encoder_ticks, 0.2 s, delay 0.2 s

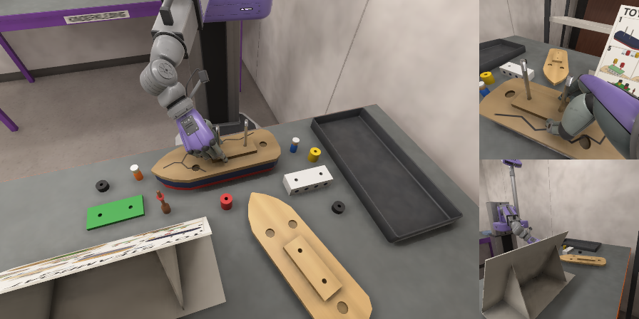R joints 18 76 99 46 -58 -36, 678 -49 76, -7 48 -87, 99 14 0, 21, tips 17 18 121, 14 77 123, 7 32 80, -9 30 73, -16 31 63. Torso joints 709. Base. Camera 1102 -80 574, -61 11 -79, 17 99 1
2254,2907,99,2577,1390,1639,21,17,18,121,14,77,123,7,32,80,-9,30,73,-16,31,63,709,0,0,2048

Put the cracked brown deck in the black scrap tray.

2255,2919,96,2572,1383,1649,6,18,45,113,18,46,116,7,31,74,-9,28,66,-17,31,57,709,0,0,2048
